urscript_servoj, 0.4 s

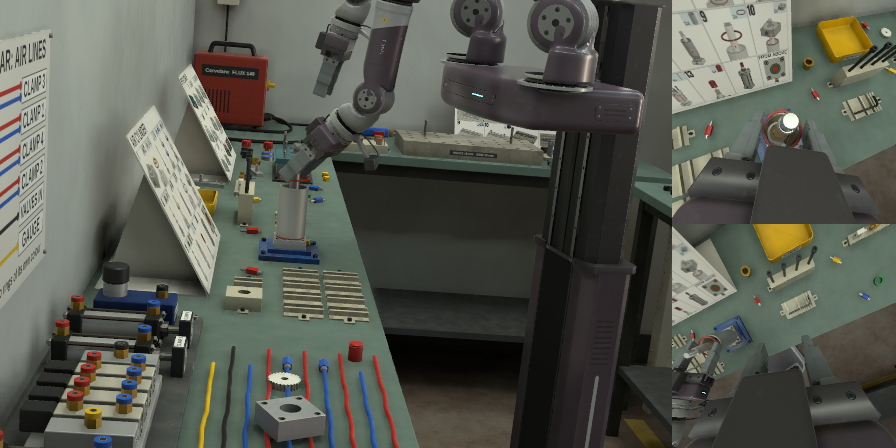R joints 27 -2 40 121 -1 6 1, 336 -328 313, 23 -12 -97, -45 -89 0, 50. L joints -40 41 46 85 0 -35 0, 434 -126 170, 52 -43 -74, -64 -77 0, 57. Torso joints 933. Base. Camera 926 1858 543, -28 -93 -22, -96 26 9
servoj([0.4648, -0.0370, 0.6959, 2.1095, -0.0250, 0.1115, 0.0236]) # right
rq_move(120) # right
servoj([-0.7013, 0.7226, 0.7956, 1.4904, 0.0040, -0.6106, -0.0031]) # left
rq_move(101) # left
set_torso([0.933])
set_base([0.000, 0.000, 0.0000])

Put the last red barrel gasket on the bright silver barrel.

servoj([0.4651, -0.0342, 0.6954, 2.1071, -0.0213, 0.1127, 0.0199]) # right
servoj([-0.7024, 0.7313, 0.7976, 1.4833, 0.0055, -0.6178, -0.0030]) # left
rq_move(128) # left
